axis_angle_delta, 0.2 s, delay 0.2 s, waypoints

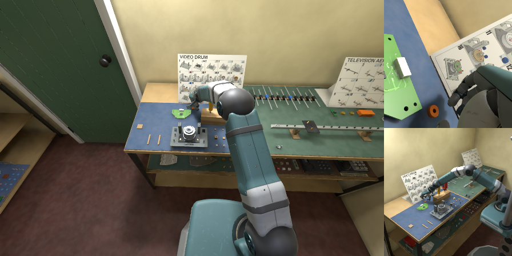R 715 293 23, 9 -10 -99, 83 55 2, 14, tips 17 26 106, 17 67 107, 6 44 74. Base. Head 10 53. Camera 13 186 729, 59 11 -80, 18 -98 0

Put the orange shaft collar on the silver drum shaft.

position: 0.1 0.5 -1.0; rotation: -0.85 -0.09 -0.52 0.1; gripper: 1.5; thumb: 0.0 0.0 0.0; index: 0.0 0.1 0.0; middle: 0.1 0.0 0.0
base: 0.0 0.0 0.0
head: -0.2 0.0
